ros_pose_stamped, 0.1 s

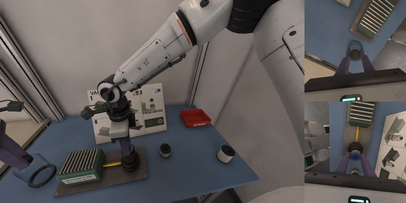R 411 -33 143, 0 0 -100, 97 -23 0, 42. L 491 313 155, 0 0 -100, -90 -43 0, 39. Base. Camera 152 -34 520, 77 -32 -56, -39 -92 0
right_pose: {position: {x: 0.4113, y: -0.0330, z: 0.1431}, orientation: {x: -0.784, y: -0.620, z: -0.001, w: 0.002}}
right_gripper: {position: 0.0421}
left_pose: {position: {x: 0.4906, y: 0.3128, z: 0.1549}, orientation: {x: 0.845, y: -0.534, z: -0.001, w: 0.001}}
left_gripper: {position: 0.0391}
base: {forward: 0.0000, left: 0.0000, turn_left: 0.000}

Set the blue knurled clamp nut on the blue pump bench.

right_pose: {position: {x: 0.4115, y: -0.0328, z: 0.1434}, orientation: {x: -0.870, y: -0.493, z: 0.002, w: -0.001}}
right_gripper: {position: 0.0021}
left_pose: {position: {x: 0.4907, y: 0.3127, z: 0.1549}, orientation: {x: 0.845, y: -0.535, z: -0.001, w: 0.001}}
left_gripper: {position: 0.0000}
